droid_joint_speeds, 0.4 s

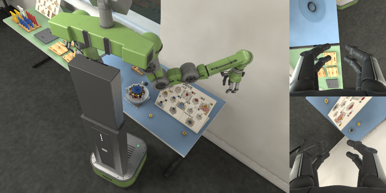R joints 57 26 64 26 113 156 27, 369 -646 431, 0 0 -100, 87 49 0, 48, tips 18 -32 147, 18 31 147, -18 31 147, -18 -32 147. L joints 58 -27 88 56 112 158 34, 284 515 349, 1 0 -100, -94 35 -1, 37, tips 18 26 147, 18 -26 147, -18 -26 146, -18 26 146. Torso joints 841. Base. Camera -707 -536 1462, 57 25 -78, 44 -90 4

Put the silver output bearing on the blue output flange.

[0.01, -0.03, 0.04, -0.01, -0.01, 0.01, -0.02, 0.62, 0.000, 0.000, 0.000, 0.000, 0.000, 0.000, 0.000, 0.000, 0.000, 0.000, 0.000, 0.000, 0.01, -0.02, 0.01, 0.01, 0.00, 0.00, -0.01, 0.70, 0.000, 0.000, 0.000, 0.000, 0.000, 0.000, 0.000, 0.000, 0.000, 0.000, 0.000, 0.000, 0.000, 0.219, -0.027, 0.052]
